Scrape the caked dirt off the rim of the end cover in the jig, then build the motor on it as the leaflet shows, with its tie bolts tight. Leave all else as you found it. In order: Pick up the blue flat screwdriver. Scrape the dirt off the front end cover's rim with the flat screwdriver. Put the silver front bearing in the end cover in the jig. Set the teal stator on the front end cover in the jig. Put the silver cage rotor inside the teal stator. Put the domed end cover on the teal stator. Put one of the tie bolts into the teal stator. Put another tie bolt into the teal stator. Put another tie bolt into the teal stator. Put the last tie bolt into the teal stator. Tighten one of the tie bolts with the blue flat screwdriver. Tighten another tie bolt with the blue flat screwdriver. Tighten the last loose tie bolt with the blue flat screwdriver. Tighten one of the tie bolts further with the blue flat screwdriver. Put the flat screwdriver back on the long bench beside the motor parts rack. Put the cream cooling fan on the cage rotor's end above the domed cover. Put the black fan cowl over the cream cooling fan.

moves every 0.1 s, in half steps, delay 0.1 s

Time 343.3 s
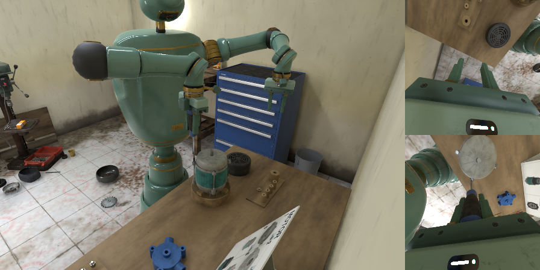C528 R492590436497600497550499413029e435523397 L579590484500600500409500541040e584525555

R496508505500558500500e502488504
R496506505500558500500e504488505
R499504504502560501500
R499502504502556501500
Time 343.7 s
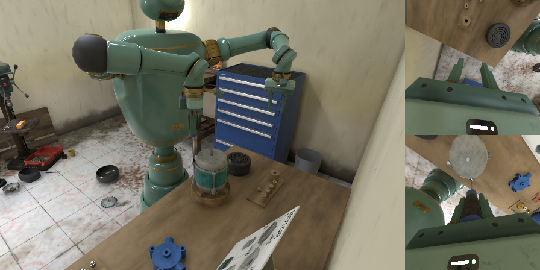C528 R492591437496600498514498401029e435521398 L579590484500600500409500541040e584525555

R500498500500486500500
hold
R498500499
hold
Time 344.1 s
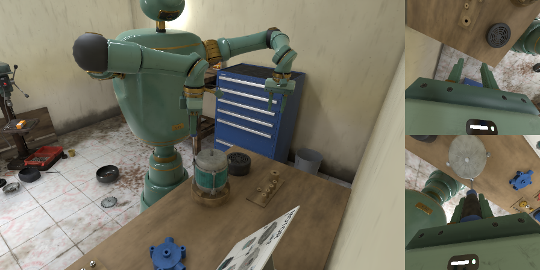C528 R493591437496600498515499401029e435520398 L579590483500600500409500541040e584525555

hold
R498506503500534500500
R499510504500566500500
R499510504502578501500
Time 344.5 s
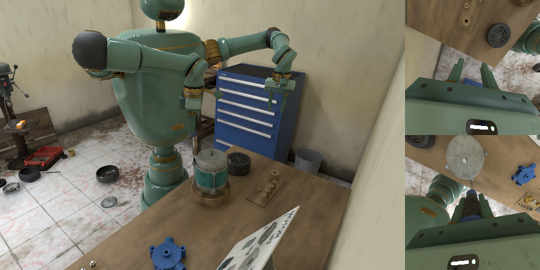C528 R492591437496600499497498400029e435519399 L579590484500600500409500541040e584525555

R499510504502574501500
R500510503502546501500
R499510502500520503500
hold
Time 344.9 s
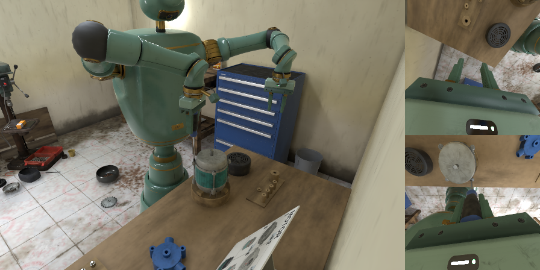C528 R493591437496600500458499409029e436514401 L579590484500600500409500541040e584525555

hold
R499510502502524501500
R499510502502546501500
R500510503500552500500
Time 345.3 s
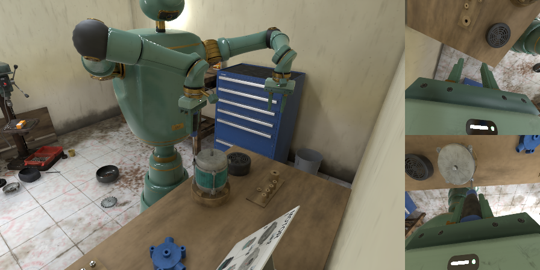C528 R493591438496600501444499417029e436512401 L579590484500600500409500541040e584525555

R500510503500552500500
R499510502502534501500
hold
hold
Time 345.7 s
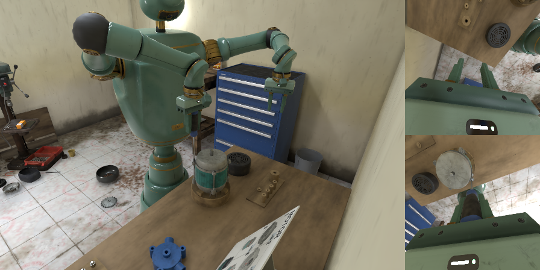C528 R493591438497600502428499431029e436510403 L579590484500600500409500541040e584525555

hold
R497508500500492503500 L495494494496502502500
R497504500500480503500 L487488483493506507500
R497500500502484501500 L477480474486510512500
R497492500502494501500 L470472466481512516500
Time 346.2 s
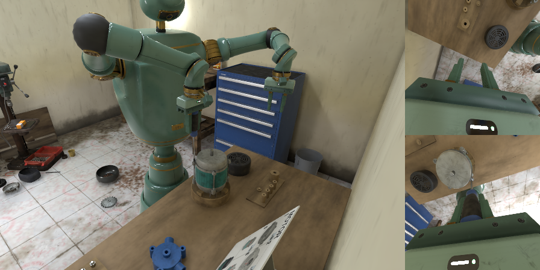C528 R493591438496600502434499425029e436510402 L577588481496600496410498544040e584525555

R499470502 L467468461477514518500
R504450501 L465468460476514520500
R523440499502502497500 L465466460475514521500
R540440497509504491500 L466464458474516518500
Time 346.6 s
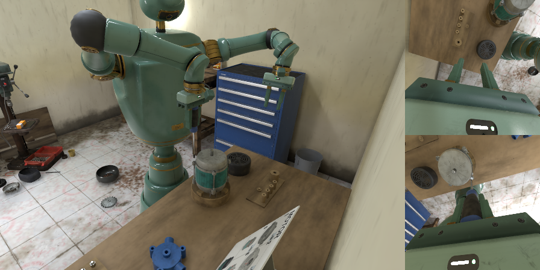C528 R494583438496600503434499425029e434506404 L569581472481596480416495554040e584526555

R547452497515508486500 L466466458474516518500
R548462495520512480500 L464466457476516520500
R554466494521512478500 L463464459475514521500
R558466495521512478500 L463462459476514520500
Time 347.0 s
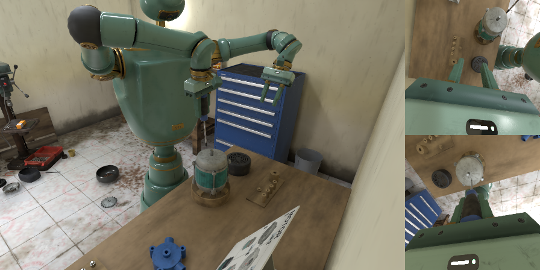C528 R505573437508599514430516430029e433508402 L562574463464587466424494565040e584527553

R561462495521514478500 L465462463476516520500
R564460494522512476500 L465462463475516521500e502500487
R564462494521512478500 L465462460476514520500
R561464495520512480500 L467464461476514520500
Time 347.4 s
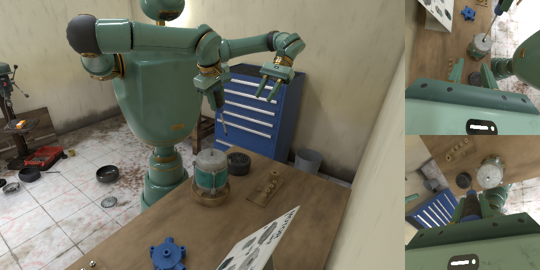C528 R518565435526592528429538441029e434513400 L554565454448573457433496574040e585527549

R548472495516510485500 L469466465477514518500
R532482496511506488500 L474470471481510516500
R516490499 L481480482487506511500e505520484
R504496501 L487488491491504506500
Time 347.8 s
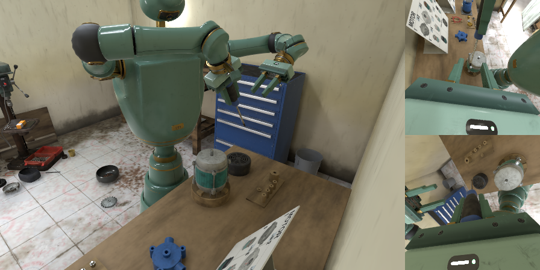C528 R527560434536586536430551450029e435515400 L548559447436560453440499580040e586529546

hold
hold
hold
hold
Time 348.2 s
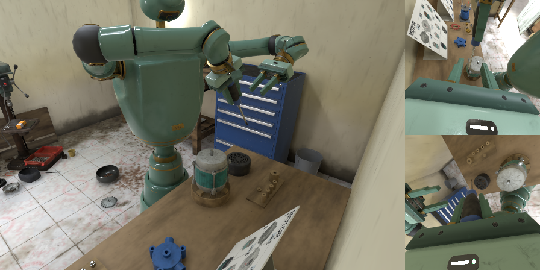C528 R528560434537586536430551450029e436516400 L547558446434557451441500581040e586531545

hold
R499498502501500498500
hold
L498498499
hold
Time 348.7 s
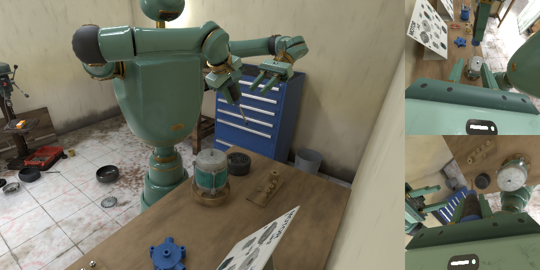C528 R528560434538585536431552450029e435516400 L547558446434557452441500581040e586531545

L498500499
L487510493
L475522484
L465530477
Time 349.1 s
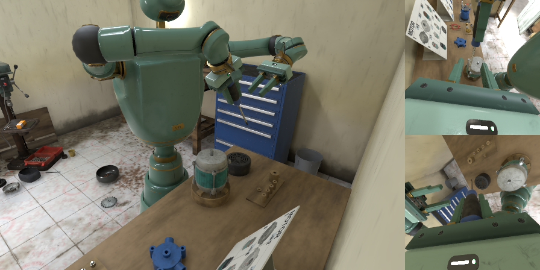C528 R528560434538585536431552450029e435516400 L544560444433557452441500581040e586532543

L458534472
L457536471500500500500
L460536473
L466530478
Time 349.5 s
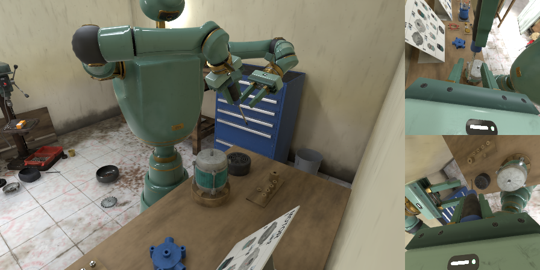C528 R528560434538585536430552450029e435516400 L535568438433557452442500581040e586534535

L473522483e498500476
L484510491
hold
L499502502
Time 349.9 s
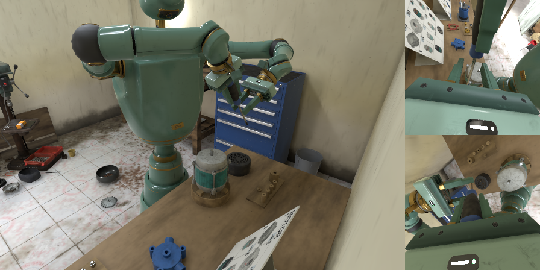C528 R528560434538585536431552450029e435516400 L531571435433557452442500581040e586534532

R500498500 L500500500500500500460
hold
L499498502
hold
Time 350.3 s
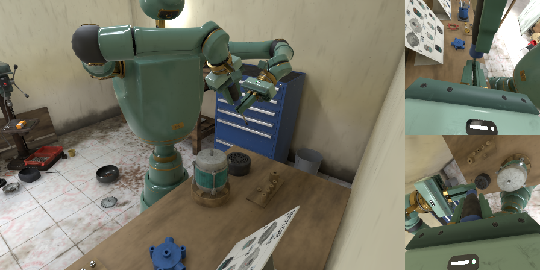C528 R528560434538585536431552450029e435516400 L531572435433557452441500581005e586534531

hold
hold
R500500500500500500527
hold
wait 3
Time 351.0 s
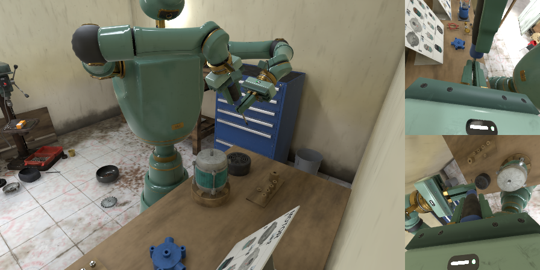C528 R528560434538585536431552450043e435516400 L531572435433557452441500581005e586534531

hold
hold
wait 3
R494488498
R484466488
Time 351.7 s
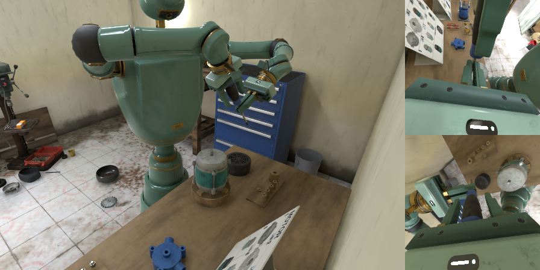C528 R528559434538585536431552450056e435515400 L531571435433557452442500581005e586534531

R473442476
R463424466
R456424458499498502540 L502502501500498500500
R446448451496496502540 L508510506504494501500
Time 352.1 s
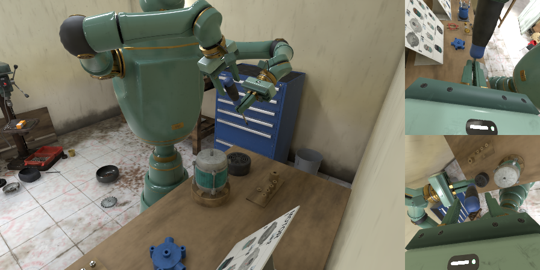C528 R520544426538585536431552450058e427510400 L532572435434557452441500581005e586535532

R440480447492488504540 L518522513510488500500
R436512441487478508515 L529532518514480498500
R433532439483472507500 L538542523517474497500
R430542437481470509500 L541546525518472498500
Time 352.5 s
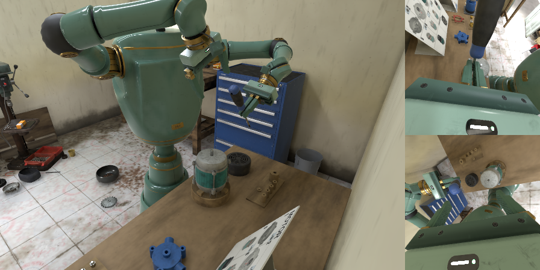C528 R506545414530590533437544436104e418511397 L538579439441562449430493571005e586534537

R423546432481470509500 L542550528521472498500
R423548432481472509500 L540550529521472498500e501488523
R422550431480470510500 L543550529520470497500
R423550432480470510500 L544548527520470497500
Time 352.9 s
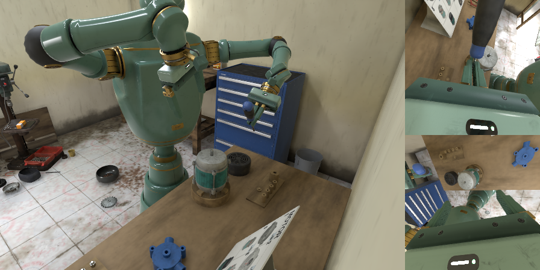C528 R490555399518595525451531418104e409518395 L547590445454571447416484552005e586533543

R423550432480470508500 L543550529521470498500
R422550434480470508500 L539552528521472498500
R419550434480470510500 L539550528521472498500
R418548436480470510500 L542550531520472497500
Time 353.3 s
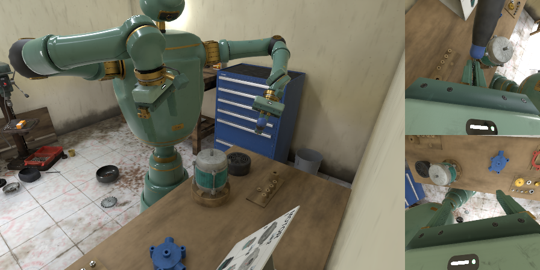C528 R475565386509598515468517407104e401523394 L555600450465579450408479532005e586533545

R416546442479470509500e471518499 L542550531520472497500e500516510
R412542444479470509500e439526510 L541550532521470498500e500526510
R410542450484472505500 L539548531521470498500
R406544452490474503500 L541548532520470497500
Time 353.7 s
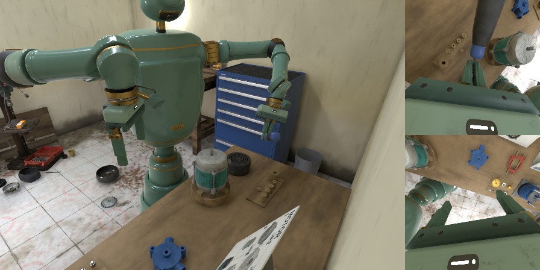C528 R456575374501600502489502401104e389529395 L565612457477587456403477507005e586536547

R407542458496474502500 L539548531520472497500e500516503
R407538462499474502500 L541550532521472498500e501520496
R407536468500476500500 L541548532521470498500
R405538471500476500500 L539546531520470497500e501514488
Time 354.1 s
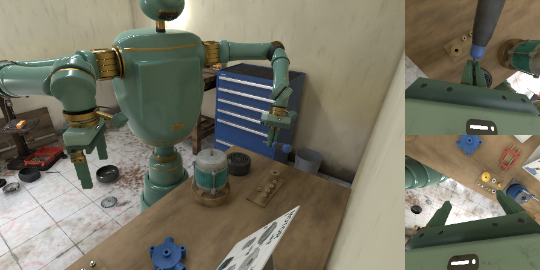C528 R433585364501600500511499401104e371538402 L575624465488594468404480479005e586539546

R402538476499474502500 L535542530520470497500e501518488
R401536480499474502500 L532540528520472497500e501514488
R401534480500476500500 L530536524520472497500
R401534480500476500500 L528534523521470498500
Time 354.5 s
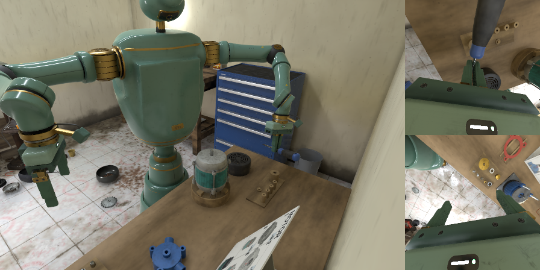C528 R414592360500600499528499404104e362541408 L581632470495598479410486458005e587542544

R399536479499476502500 L526532522521470498500e500514476
R400534477499476502500 L523530519520472497500e499518477
R402534478500476500500 L522532521517476497500
R402534478500476500500 L524534522514480498500
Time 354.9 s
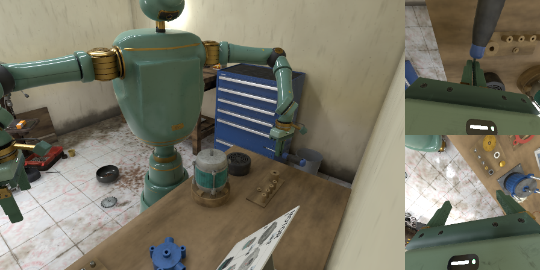C528 R389601354501600500547500412104e353542416 L588641476500600495423497436005e587546538

R417528482497478500500 L523536519508488499500
R442520488497484500500 L526542519503494500500
R466510493499492502500 L524546518
R487502498 L519550514
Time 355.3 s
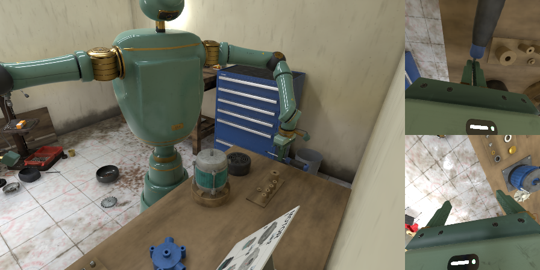C528 R375606351501600500558499418104e351542418 L593650480500600499427500431005e586550535

L513548509
R500500500500500500500 L506546505
L502536501
L499516502
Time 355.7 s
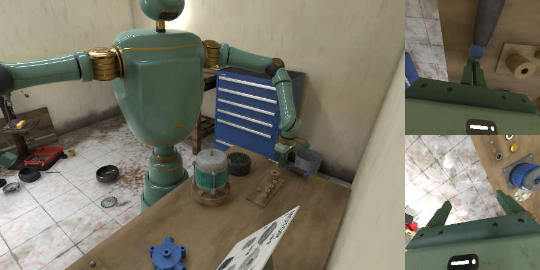C528 R375606351500600500558499418104e351542418 L595660481500600499427500431005e585556533

hold
L500498500
hold
hold
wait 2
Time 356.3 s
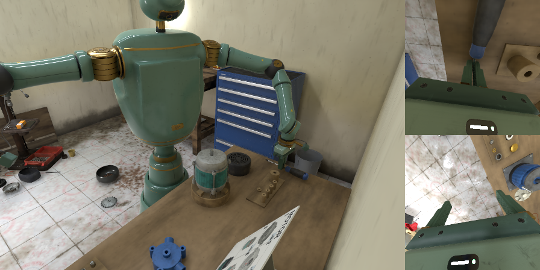C528 R375606351500600500558499418104e351542418 L595661481500600499427500431005e585557533

L499500502
L499504502
L500508500
L500508500
L500508500
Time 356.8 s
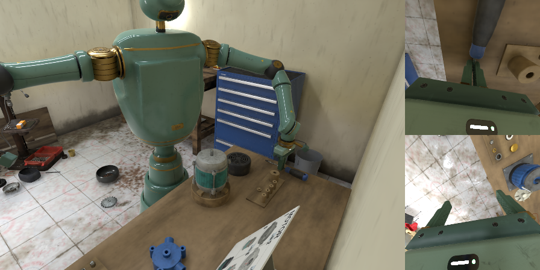C528 R375606351500600500558499418104e351542418 L595662481500600499427500431005e584558532

L500508500
L500508500
L500508500500500500500
hold
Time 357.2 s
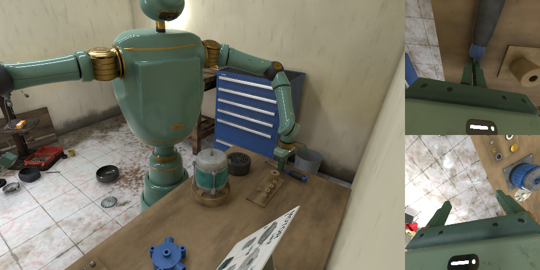C528 R375606351500600500558499418104e351542418 L595665481500600499427499431005e584559531

hold
L499500502500500500521
hold
hold
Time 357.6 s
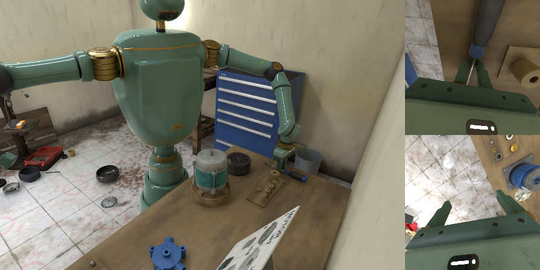C528 R375606351500600500558499418104e351542418 L595665481500600499427500431026e584559531

hold
L500496500
L499472502
L499444502500502500540
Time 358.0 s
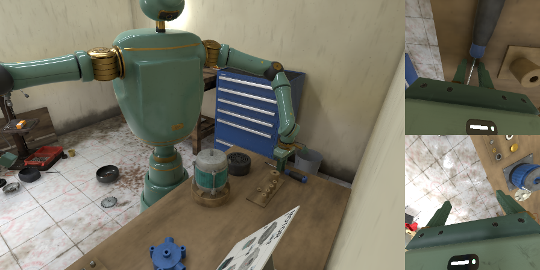C528 R375606351500600500558500418104e351542418 L594662481500600499427500431026e584558532

L497424500500506500540e511452523
L492418501500510500533
L489424502502520501500
L486436505502530501500
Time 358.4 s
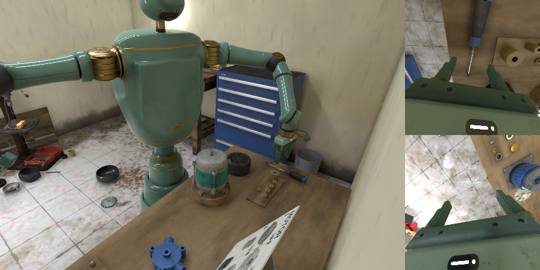C528 R375606351500600500558499418104e351542418 L593646481500600499421500438070e586548539

L482438504500536500500
L480436503500538500500
L480434503502538501500
L482434504502536501500
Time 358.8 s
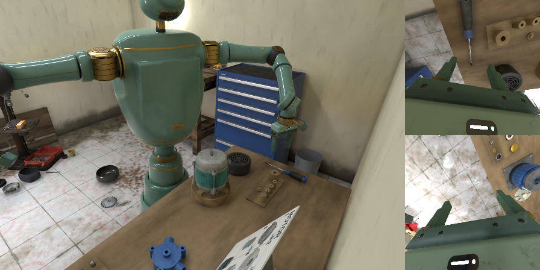C528 R375606351500600500558499418104e351542418 L590633482501600499409500459070e587544544

L482434504502536501500
L481434506502536501500
L480434503500538500500
L482434502500538500500
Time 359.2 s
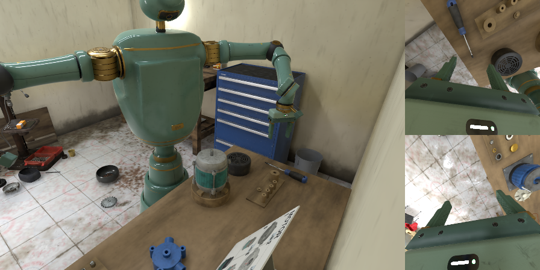C528 R375606351500600500558499418104e351542418 L585617483500600499401500489070e586538551

L483434503502536501500
L482434504502536501500e497476510
L482434504502538501500e495476511
L482434504502538501500e496478509
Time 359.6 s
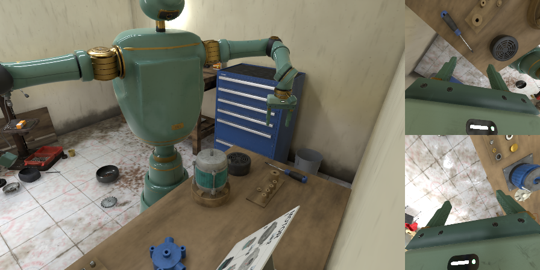C528 R375606351500600499558499418104e351541418 L582602483500600499402500518070e585533554

L482438504500534500500
L485444504500530500500
L489460505502522501500
L492476501502512501500
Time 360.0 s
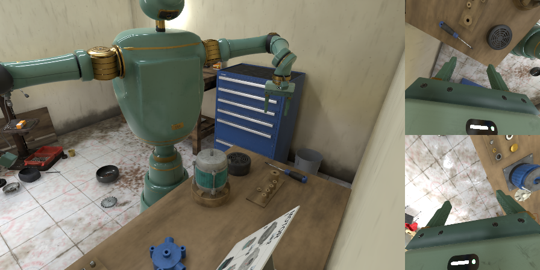C528 R375606351500600500558499418104e351541418 L579591484500600499408500539070e584530556

L496488499500506500500
hold
hold
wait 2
B500498501
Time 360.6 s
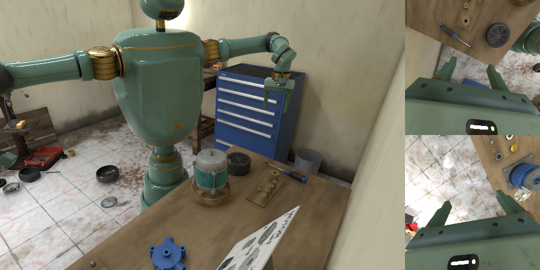C528 R375606351500600500558499418104e351541418 L578589484500600499409500541070e584530556

B501493504
B503484509
B505475514
B506467519
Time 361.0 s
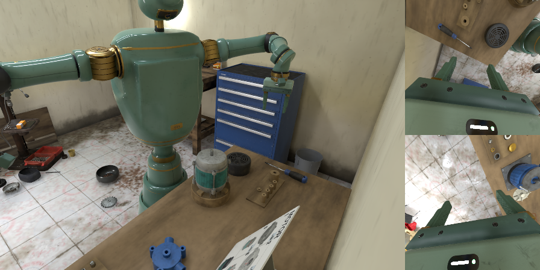C528 R375606347500600499559499420104e349541411 L576590483499600499408500540070e578530554

B507460523
B508455526
B509451528
B511446531
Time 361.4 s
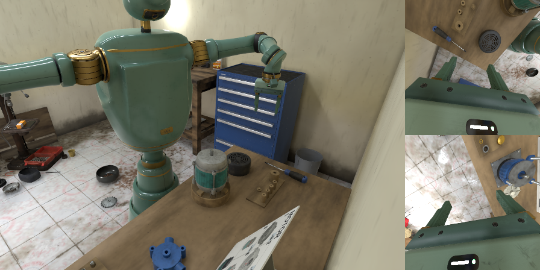C528 R374606328500600499565499424104e343541388 L564589479500600499406500533070e561530550

B511446531
B510446531
B510447530
B510451529
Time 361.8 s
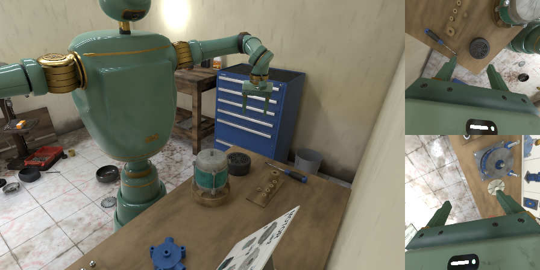C528 R376606303500600500572500431104e340541361 L551589471500600499403500524070e541530542

B509456526
B507461522
B505468518
B504475514
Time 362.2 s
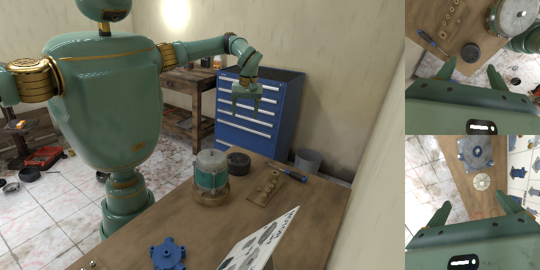C528 R379606285500600500577500436104e339541344 L542589465500600499401500517070e529530536

B503484509
B501493504
L504502505
hold
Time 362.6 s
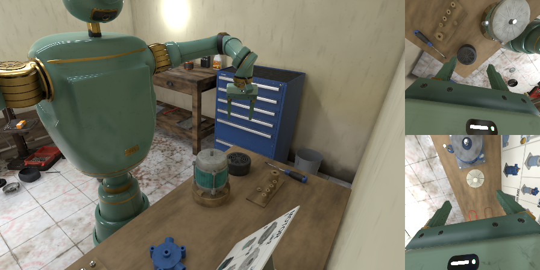C528 R380606277500600500578500438104e338541335 L538589462500600499401500514070e523530533

hold
hold
hold
hold
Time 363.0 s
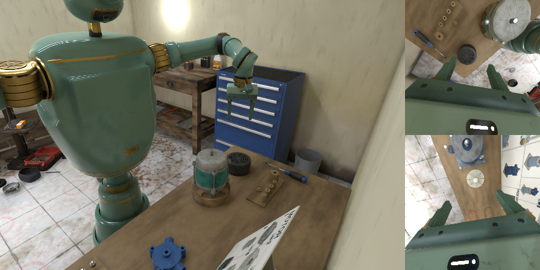C528 R380606278500600500578499438104e338541335 L538590463500600499401500514070e523530533

hold
hold
hold
hold
hold
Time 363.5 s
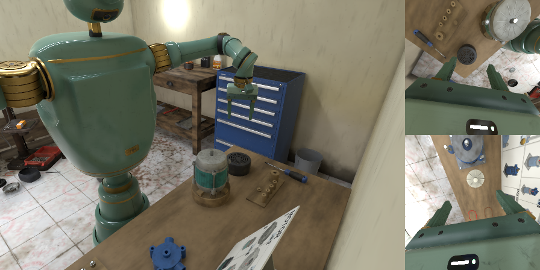C528 R380606278500600500578499438104e338541335 L538590463500600499401500514070e523530533

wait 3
R501524494500506500500
R500552487500514500500
R501572484500518500500
R501584484499518498500
